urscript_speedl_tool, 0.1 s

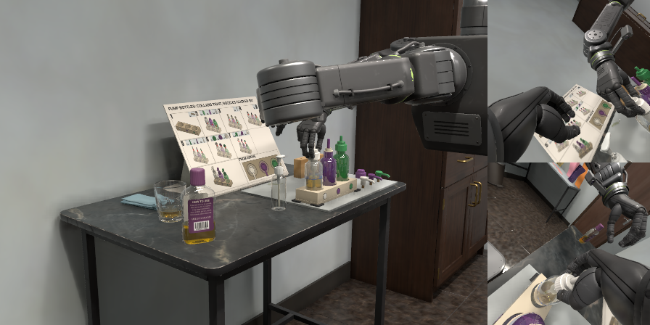R 191 255 1354, 1 100 2, -60 2 -80, 24, tips 12 22 104, 18 59 104, 3 59 104, -8 33 51, -17 33 46. L 85 174 1280, -8 77 64, 9 64 -76, 14, tips 13 -26 105, 17 -53 105, 4 -53 106, -11 -53 102, -23 -55 92. Base. Camera 397, 0 20 98, 100 1 0

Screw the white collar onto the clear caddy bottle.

speedl(in_tool([0.007, -0.005, 0.002, 0.04, 0.03, 1.29]), a=5) # right
rq_move(228) # right
set_thumb([-0.009, -0.069, 0.060]) # right
set_index([0.007, 0.042, 0.020]) # right
set_middle([0.011, 0.046, 0.030]) # right
set_ring([0.001, 0.000, -0.010]) # right
set_little([0.000, 0.000, 0.000]) # right
speedl(in_tool([0.000, 0.000, 0.000, 0.00, 0.00, 0.00]), a=5) # left
rq_move(210) # left
set_thumb([0.000, 0.000, 0.000]) # left
set_index([0.000, 0.000, 0.000]) # left
set_middle([0.000, 0.000, 0.000]) # left
set_ring([0.000, 0.000, 0.000]) # left
set_little([0.000, 0.000, 0.000]) # left
set_base([0.000, 0.000, 0.00])
